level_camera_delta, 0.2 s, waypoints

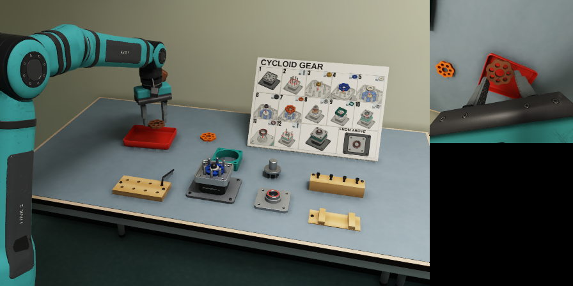R -202 651 1307, 0 100 -1, -90 0 -43, 54. Camera 749, 0 49 87, 100 1 0

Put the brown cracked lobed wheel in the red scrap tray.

R481529528501509501490
